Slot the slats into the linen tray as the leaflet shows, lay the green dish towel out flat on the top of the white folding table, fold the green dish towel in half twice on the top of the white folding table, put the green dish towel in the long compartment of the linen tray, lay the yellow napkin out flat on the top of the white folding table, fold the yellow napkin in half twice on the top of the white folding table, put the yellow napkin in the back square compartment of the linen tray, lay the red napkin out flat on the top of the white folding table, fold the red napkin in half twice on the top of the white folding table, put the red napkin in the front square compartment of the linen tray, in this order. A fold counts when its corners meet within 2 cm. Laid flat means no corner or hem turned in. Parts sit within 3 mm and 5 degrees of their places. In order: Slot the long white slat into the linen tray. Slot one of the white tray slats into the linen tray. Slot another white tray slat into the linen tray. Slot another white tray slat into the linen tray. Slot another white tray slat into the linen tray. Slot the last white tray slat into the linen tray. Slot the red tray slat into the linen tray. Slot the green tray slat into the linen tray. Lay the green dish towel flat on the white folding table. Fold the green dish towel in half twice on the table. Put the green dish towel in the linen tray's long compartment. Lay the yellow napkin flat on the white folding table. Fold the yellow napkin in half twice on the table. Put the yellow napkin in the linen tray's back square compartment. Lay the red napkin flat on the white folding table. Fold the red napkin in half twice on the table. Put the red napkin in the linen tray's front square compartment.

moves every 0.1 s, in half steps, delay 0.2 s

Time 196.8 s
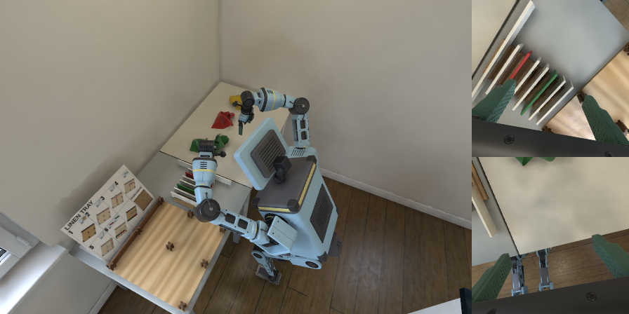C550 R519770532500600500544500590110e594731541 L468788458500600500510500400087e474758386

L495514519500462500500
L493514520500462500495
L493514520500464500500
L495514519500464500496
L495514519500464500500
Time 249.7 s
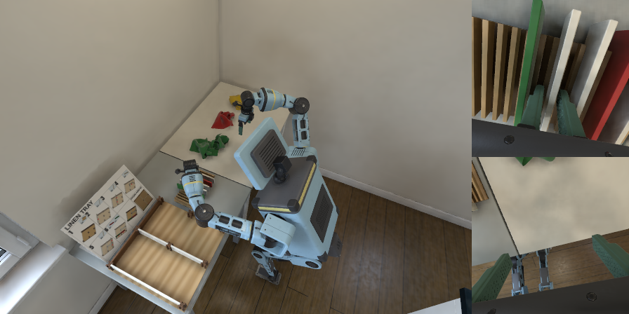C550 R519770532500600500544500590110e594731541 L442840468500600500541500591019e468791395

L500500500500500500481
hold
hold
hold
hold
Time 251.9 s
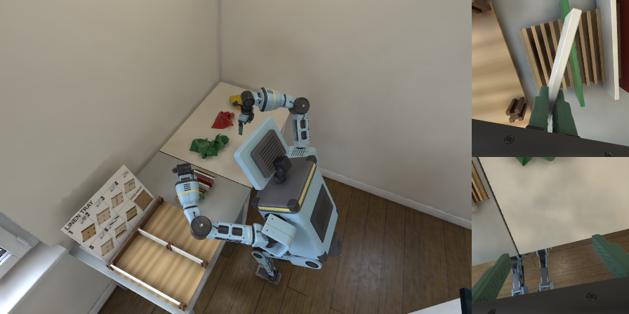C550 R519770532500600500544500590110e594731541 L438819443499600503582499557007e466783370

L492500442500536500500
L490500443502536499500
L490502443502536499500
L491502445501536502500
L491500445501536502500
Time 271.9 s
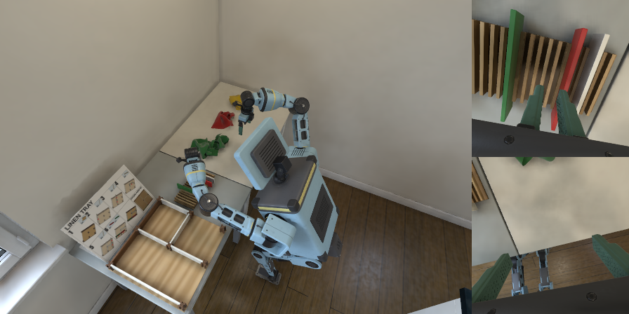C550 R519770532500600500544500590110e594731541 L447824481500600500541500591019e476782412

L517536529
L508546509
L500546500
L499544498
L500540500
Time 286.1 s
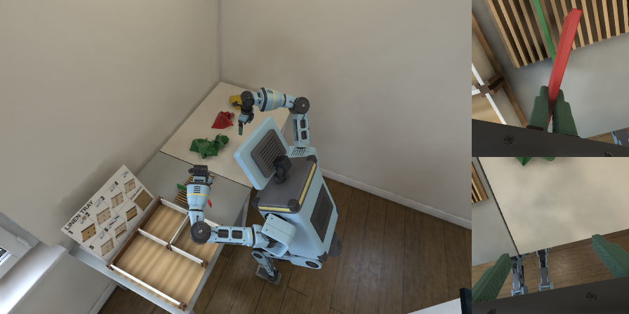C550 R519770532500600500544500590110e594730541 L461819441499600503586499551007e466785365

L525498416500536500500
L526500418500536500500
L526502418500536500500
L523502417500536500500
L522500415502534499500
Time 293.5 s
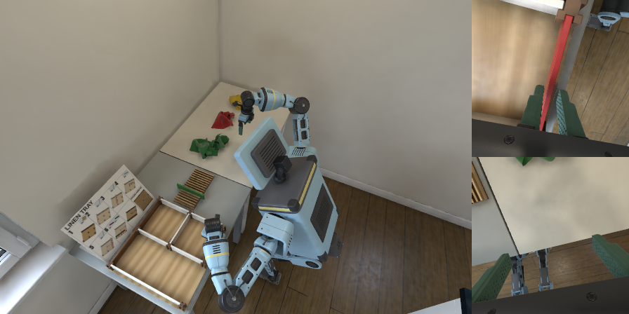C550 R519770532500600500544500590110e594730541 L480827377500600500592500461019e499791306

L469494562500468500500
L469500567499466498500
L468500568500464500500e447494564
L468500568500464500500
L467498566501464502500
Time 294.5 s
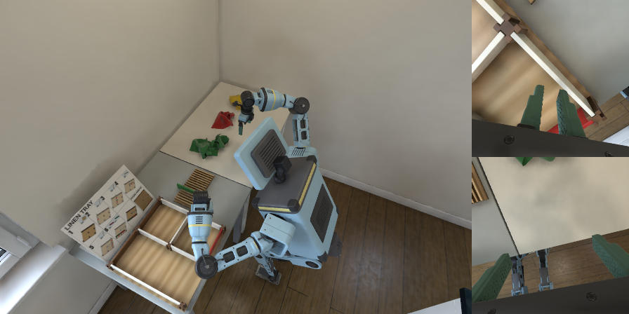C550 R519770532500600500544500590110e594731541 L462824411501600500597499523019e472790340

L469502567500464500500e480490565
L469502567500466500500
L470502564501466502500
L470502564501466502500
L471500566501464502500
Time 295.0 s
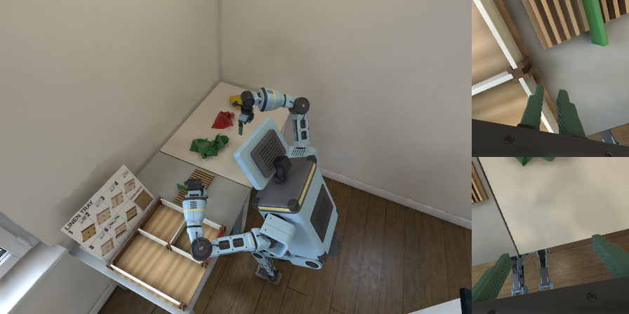C550 R519770532500600500544500590110e594731541 L453824429501600500584499554019e467788358

L469500567501464502500
L468500565500466500500
L467500563500466500500
L469500562501466502500
L473506557501468502500
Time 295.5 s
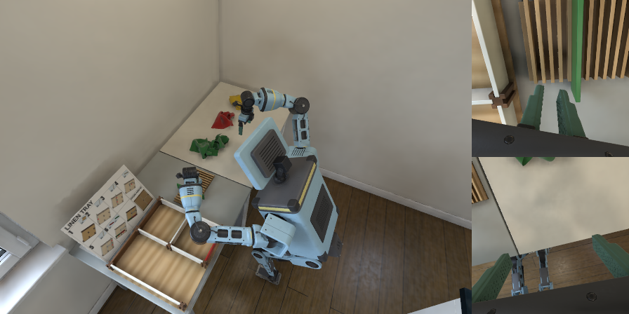C550 R519770532500600500544500590110e594731541 L444824447501600500561499579019e466787377

L477516548501472502500
L485534530500484500500
L494546513
L498548504
L499542503
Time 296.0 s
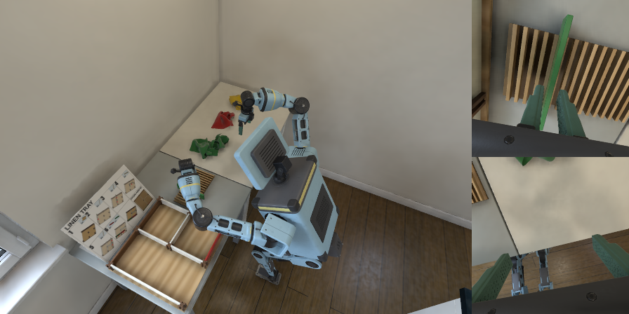C550 R519770532500600500544500590110e594731541 L438830460501600500541500591019e467789389

L500538500
L502532499
L502520499
hold
hold
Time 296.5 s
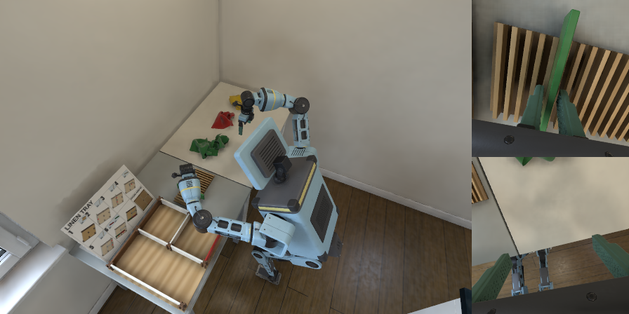C550 R519770532500600500544500590110e594731541 L438840460500600500541500591019e467794388

L500500500500500500481
hold
hold
hold
hold
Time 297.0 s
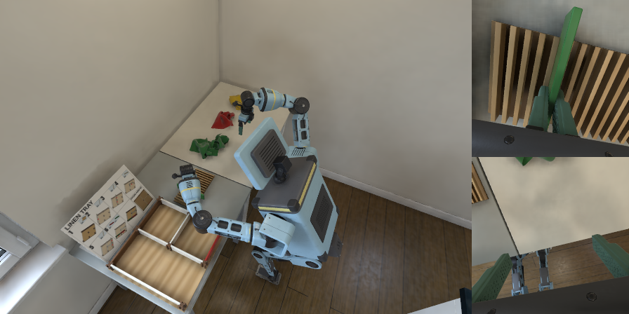C550 R519770532500600500544500590110e594731541 L438840460500600500541499591007e467794388

hold
L500484500
L498464501
L499450503
L500442500
L500432493498502501500
L503430482500506500500
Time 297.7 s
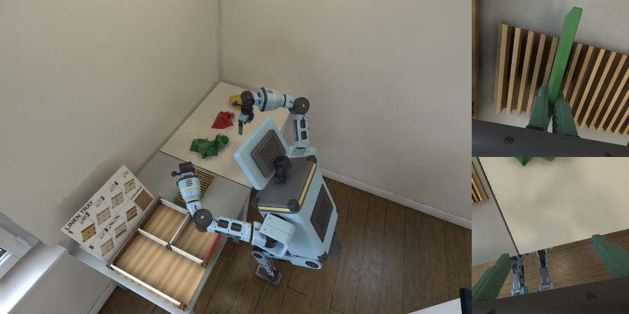C550 R519770532500600500544500590110e594731541 L438832460500600500541499591007e467789389

L506454450500516500500
L508482419501528502500e490492411
L512498405502532499500e494484395
L513500404502532499500
L513500404500534500500
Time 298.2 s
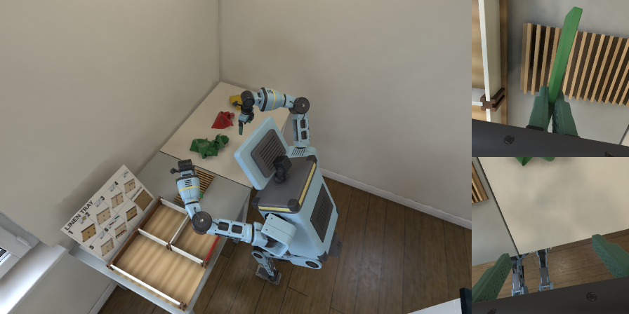C550 R519770532500600500544500590110e594731541 L440820447499600501555500584007e466783373

L512500402500534500500
L514500401499534498500
L514500401499534498500
L515498403502532499500
L515500403502532499500
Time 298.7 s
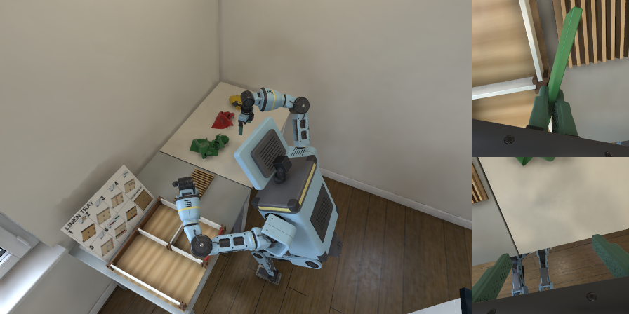C550 R519770532500600500544500590110e594731541 L444820420499600502579499562007e470785346

L515500403500532500500
L516500405500532500500
L514498406500534500500
L513498404500534500500
L512498402500532500500
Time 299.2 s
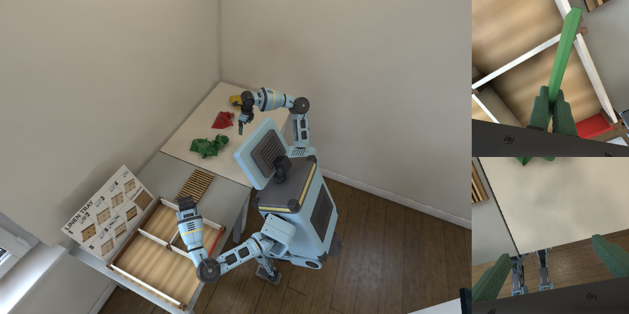C550 R519770532500600500544500590110e594731541 L449820393500600503594499534007e482788323

L514498401500532500500
L514500401500534500500
L514500401502534499500
L512502402502532499500
L513500404500532500500
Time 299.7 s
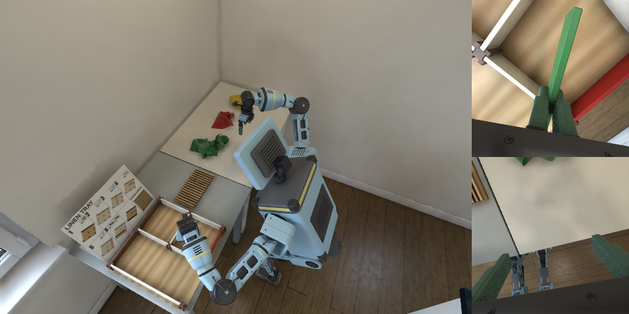C550 R519770532500600500544500590110e594731541 L453820366500600504600500503007e500790305

L514498406500532500500e560508465
L516496408500532500500
L513498416500530500500
L509502428500526500500
L507506445500520500500e530508487
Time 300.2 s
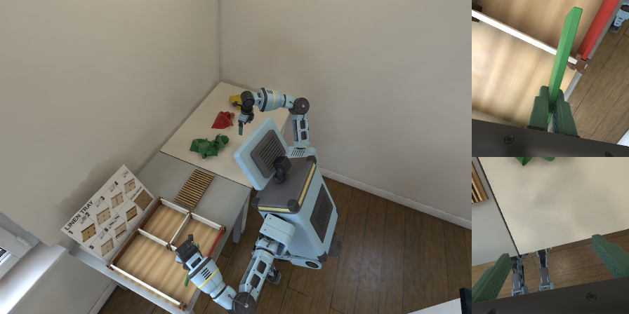C550 R519770532500600500544500590110e594731541 L457819340502600505596500472007e517791296

L503508461498514501500
L501512478498508501500
L501518490
L501520497
L500518500
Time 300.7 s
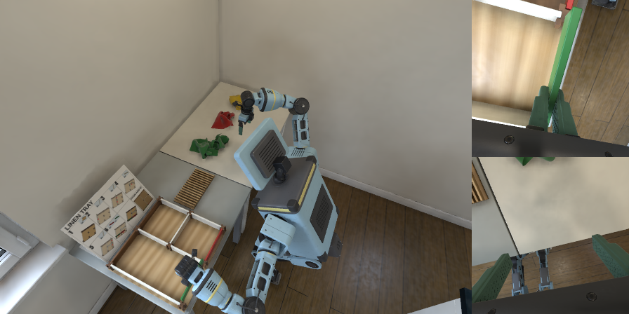C550 R519770532500600500544500590110e594731541 L459822328502600504591500459007e523792294

L500510500
hold
L501500502
hold
hold
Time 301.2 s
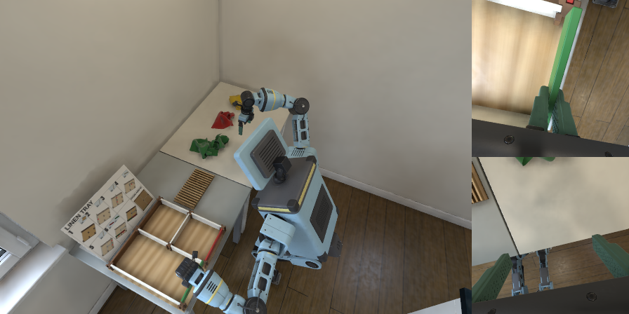C550 R519770532500600500544500590110e594731541 L459825328502600504591500459007e524792293

L498500501
L497502499
L497504499
L500506500
L500506500
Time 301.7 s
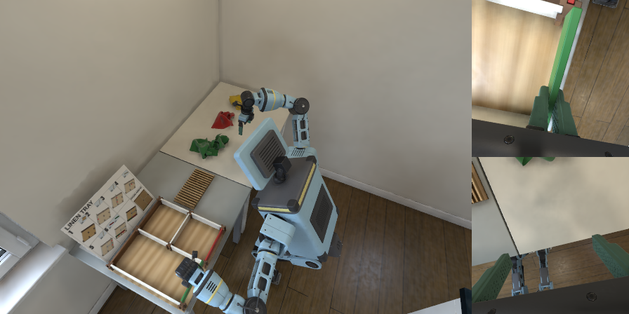C550 R519770532500600500544500590110e594731541 L458825328502600504591500459007e524792293

L500506500
L500506500
hold
L501502497
hold
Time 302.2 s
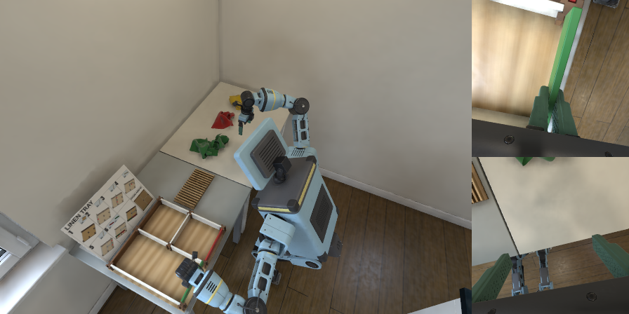C550 R519770532500600500544500590110e594731541 L458827328502600504591500459007e524792293

L499500498
hold
L500502500
L500506500
L500506500498500501500
L500506500
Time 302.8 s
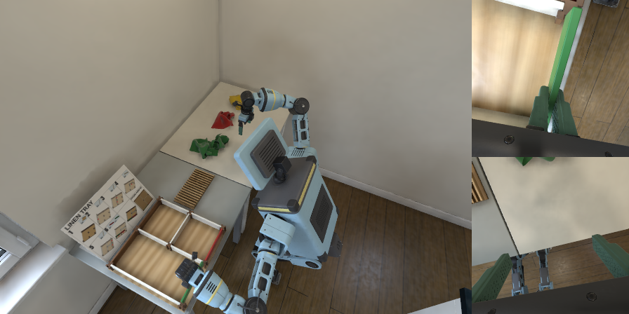C550 R519770532500600500544500590110e594731541 L458827328502600504591500459007e525792293

L500506500498500501500
L500504500498500501500
L498504501498500501500
L498504501498500501500
L500504500
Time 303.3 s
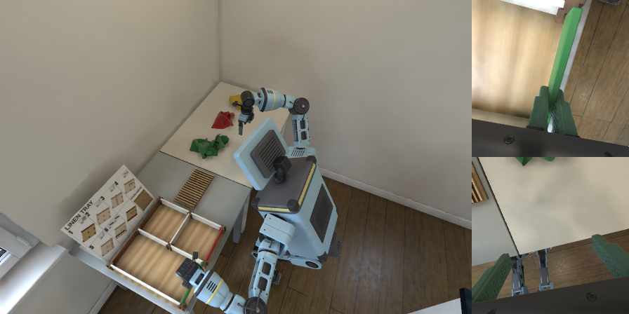C550 R519770532500600500544500590110e594731541 L458829328501600503591500459007e525792293

hold
hold
hold
L501506502498500501500
L502514503497500502500
L501518502
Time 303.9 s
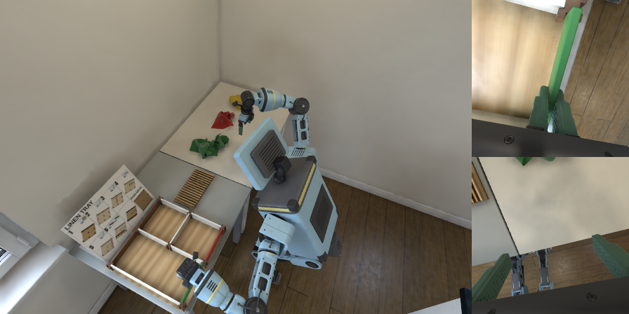C550 R519770532500600500544500590110e594731541 L458830328501600502591500459007e525792293

L500520500
L500522500
L500520500
L500520500
L500518500e502508499
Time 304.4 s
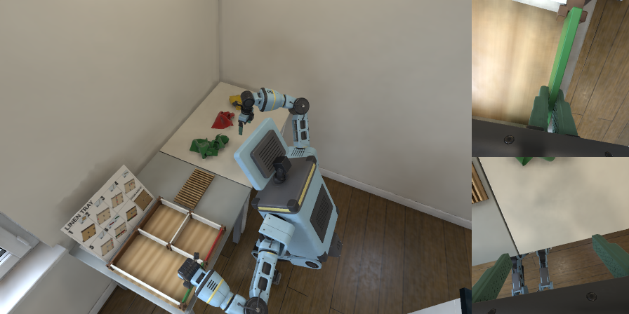C550 R519770532500600500544500590110e594731541 L458835328500600500591500459007e526792293

L500514500
L500508500
L500506500
L500506500
L500508500
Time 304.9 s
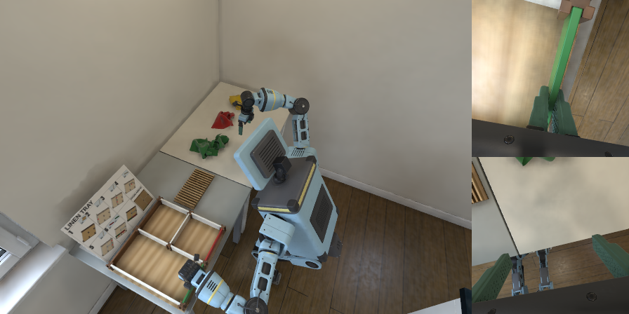C550 R519770532500600500544500590110e594731541 L458839328500600500591500459007e526793293

L500510500
hold
hold
L500512500502500499514
L500512500502500499512
hold
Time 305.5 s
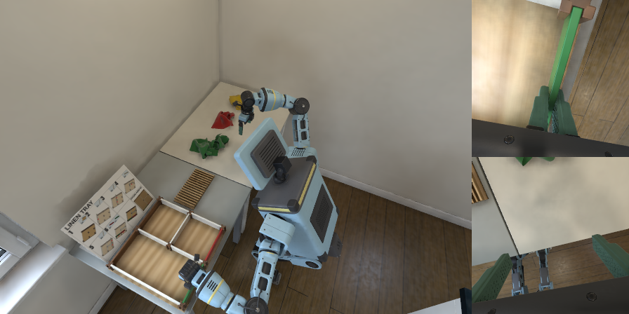C550 R519770532500600500544500590110e593731541 L458839328499600500591501459008e527793293

L500500500500500500500
hold
hold
hold
L500482500
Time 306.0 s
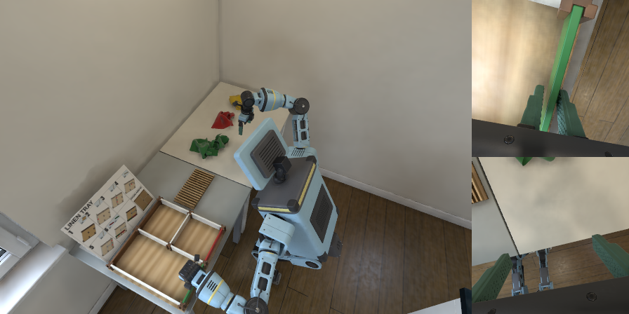C550 R519770532500600500544500590110e594731541 L459841328500600500591500459019e527793293

L501460502
L499442503
L498430504500498500503
L496432509500490500500
L494442517499480498506
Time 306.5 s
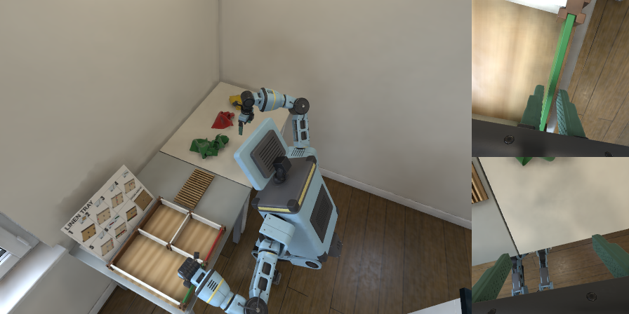C550 R519770532500600500544500590110e593731541 L458829329500600501591501460022e525792293

L494454525499472498500
L495462526500466500506
L495464526500464500500
L495466526500466500506
L494476522500474500500
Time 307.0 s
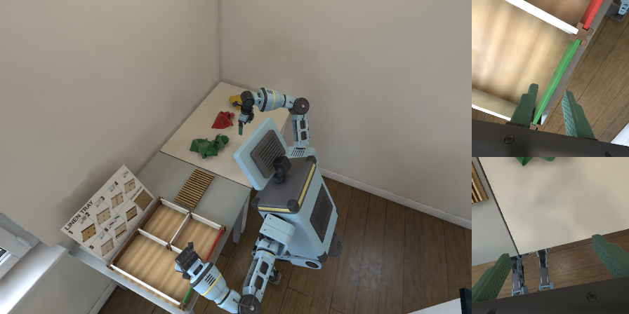C550 R519770532500600500544500590110e593731541 L457815335500600500599500486034e516791296

L496484516500482500500
L495486512500484500500e488490507
L497486511500484500500
Re501500502 L498488513500486500505e491486505
Re502504499 L497488511500488500500e493484504
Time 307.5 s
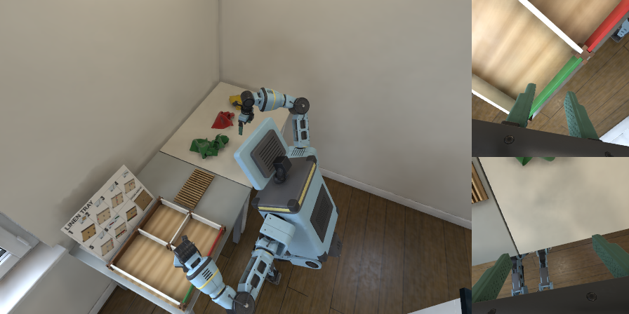C550 R519770532500600500544500590110e594730541 L455810340500600500600500506040e511789299

L497486511500488500500e492484507
Re500498500 L498484513500486500500e491484505
Re500502500 L497488511500486500500e493486504
L496488509500488500500e494490506
L497486511500488500505e496486505
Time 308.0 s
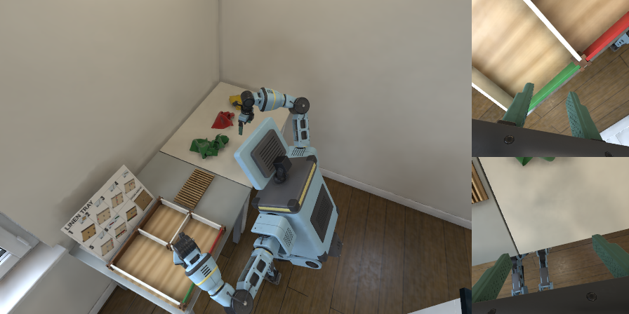C550 R519770532500600500544500590110e594731541 L455807342500600500599500517045e510786300

L496486514500484500500e500470504
L496484516500482500500
L496484516500484500500
hold
hold
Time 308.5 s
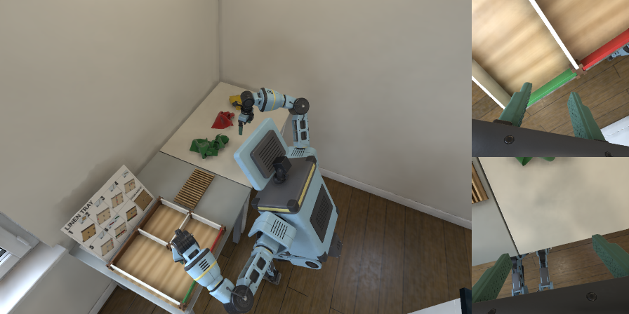C550 R519770532500600500544500590110e594731541 L454803346500600500595500531050e510776301

hold
L500500500
hold
B500498500
B500495500
B500491500
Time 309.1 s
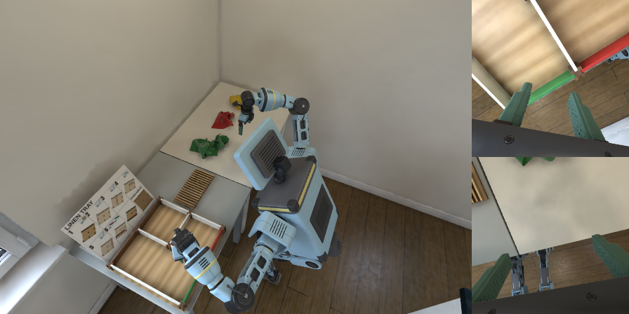C550 R519770532500600500544500590110e594731541 L454803346500600500595500532050e510776302

B500487500
B500483500
B500480500
B500477500
B501474500
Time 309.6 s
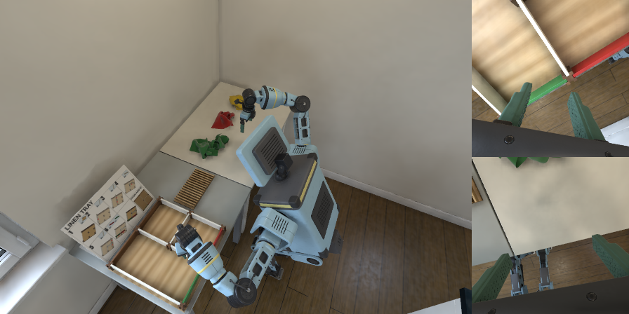C550 R522770539500600500544500590110e597731548 L457803353500600500595500532050e514776309

B501471500
B500468500
B500466500
B501465500
B501464500
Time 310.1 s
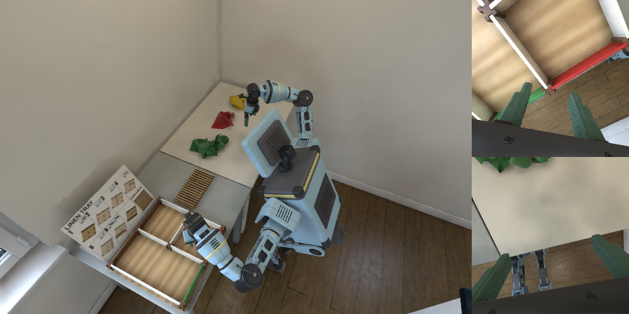C550 R529770554500600500544500590110e604731563 L464803368500600500595500532050e521776324

B500463500
B500463500
B501463500
B501463500
B501463500
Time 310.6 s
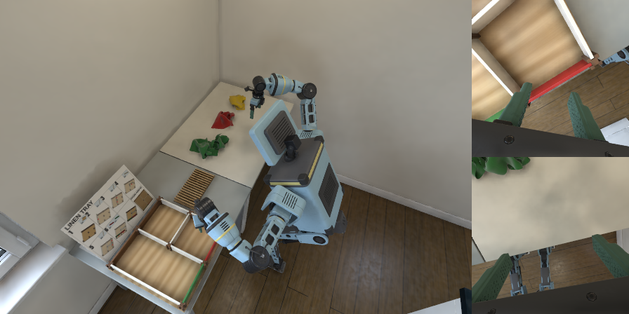C550 R538770573500600500544500590110e613731582 L473803387500600500595500532050e529776342

B500464500
B500466500
B500469500
B501471500
B501474500
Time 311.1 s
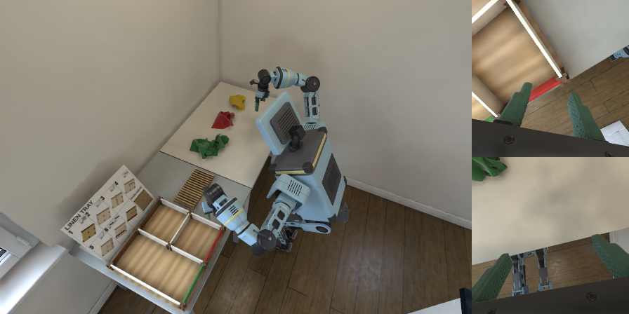C550 R547770591500600500544500590110e621731599 L482803404500600500595500532050e538776360

B500476500
B500479500
B500483500
B500487500
B500490500
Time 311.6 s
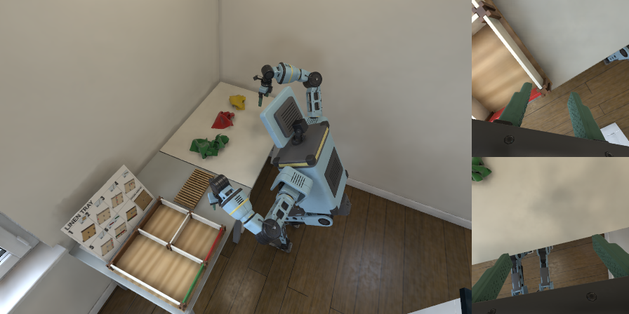C550 R552770602500600500544500590110e627731610 L487803416500600500595500532050e543776371

B501494500
hold
hold
hold
hold
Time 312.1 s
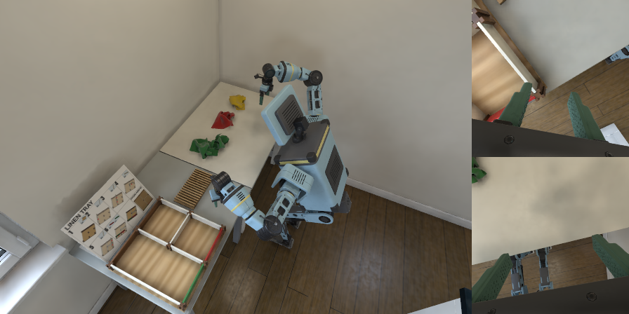C550 R553770605500600500544500590110e628731613 L488803418500600500595500532050e544776374

hold
hold
hold
hold
R501498502
R503496505499498503500
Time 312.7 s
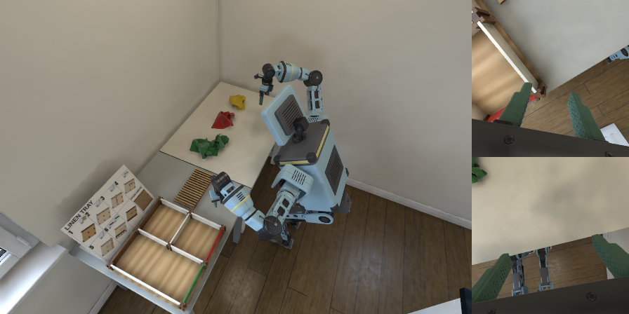C550 R553770604500600500544500590110e628731613 L488803418500600500595500532050e544776374

R506494510499496505500
R509492516499494505500e520500502
R511488519500494507500
R515482521500492512500e534502506
R519482528498488513500e539504507
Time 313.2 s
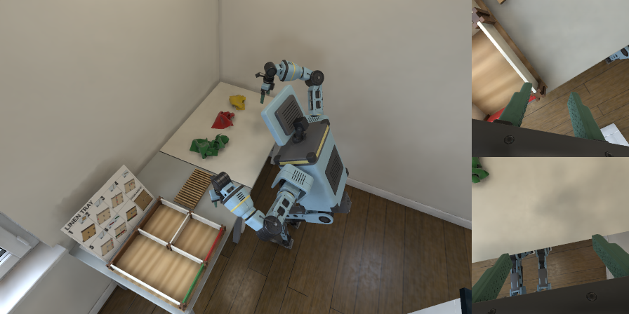C550 R555768608495600499540503591110e632732614 L488803418500600500595500532050e544776374

R524480533497486515500
R525480534498486517500e548512511
R527480538499484519500e552510506
R530478540500480521500e557516511
R533480541501478525500e559524514
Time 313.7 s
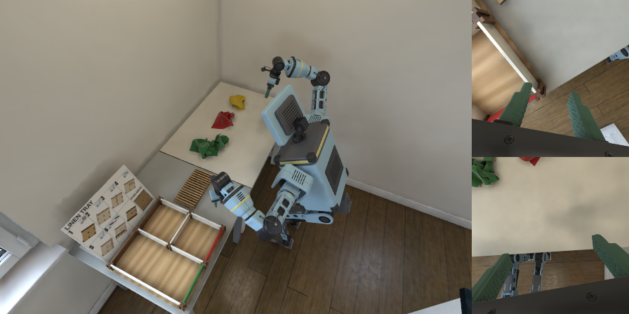C550 R561763617480598495527510596110e644734617 L488803418500600500595500532050e544776374

R536482542502476527500e561530513
R536484542504474527500e559536514
R536486542505472529500e558542517
R536488542506470531500e557548518
R533492541509470534500e554556517
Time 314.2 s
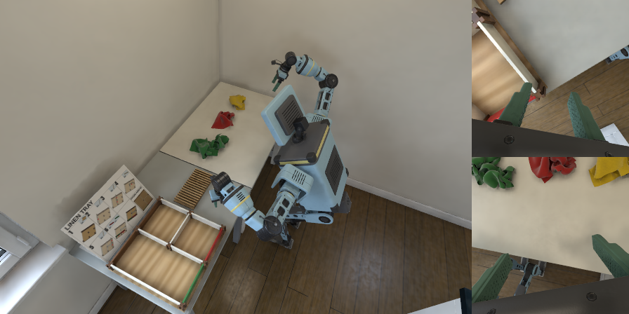C550 R570758628457590490500511599110e661744621 L488803418500600500595500532050e544776374

R528496537511468535500e548562518
R524498533515464538500e542566520
R516500528517464541500e535572521
R509502523520464542500e525576523
R501504518522462542500e513578522
